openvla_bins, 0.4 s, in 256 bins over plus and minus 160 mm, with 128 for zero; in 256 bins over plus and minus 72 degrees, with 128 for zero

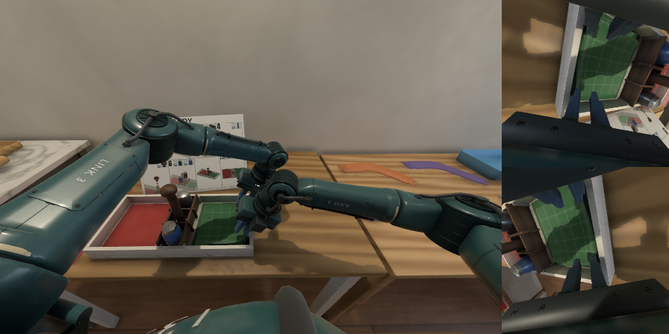R -25 183 490, -47 67 57, 88 36 30, 17. L -29 120 574, -46 74 49, -89 -36 -30, 17. Base. Camera 506, 0 -79 -61

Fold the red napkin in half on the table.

137 108 111 128 128 128 57 137 107 113 128 128 128 60 128 128 128
